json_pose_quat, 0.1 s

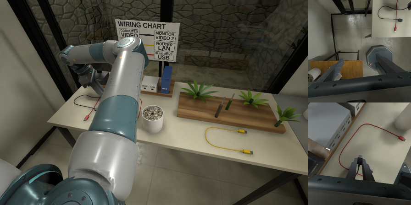R 645 -2 863, 9 -33 -94, -96 -26 0, 19. L 403 382 1086, 0 0 -100, 0 -100 0, 128. Base. Camera 46 -344 1397, 72 7 -69, 9 -100 0
{"right": {"position": [0.645, -0.002, 0.863], "rotation": [0.104, 0.783, -0.598, 0.137], "gripper": 0.019}, "left": {"position": [0.403, 0.382, 1.086], "rotation": [0.001, 1.000, 0.000, -0.001], "gripper": 0.128}, "base": [0.000, 0.000, 0.000]}

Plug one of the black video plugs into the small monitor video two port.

{"right": {"position": [0.662, 0.020, 0.862], "rotation": [0.075, 0.877, -0.450, 0.151], "gripper": 0.000}, "left": {"rotation": [0.000, 1.000, 0.000, 0.000]}}
